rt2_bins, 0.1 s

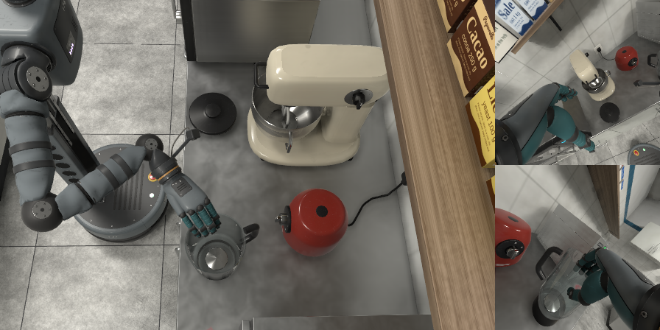R 449 -421 180, 34 -42 -84, 53 -66 54, 35, tips 15 22 125, 21 72 125, 4 72 125, -12 72 122, -28 75 109. L 322 -40 518, 0 0 -100, -100 0 0, 96, tips 15 12 123, 21 -106 124, 4 -106 125, -13 -107 122, -28 -104 102. Camera 484 -720 1181, 6 40 -91, 100 -2 5

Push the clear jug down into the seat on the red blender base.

0 128 128 127 128 128 128 162 128 128 128 128 128 128 128 128 128 128 128 128 128 128 128 128 128 128 128 128 128 0 128 128 128 128 128 128 128 128 128 128 128 128 128 128 128
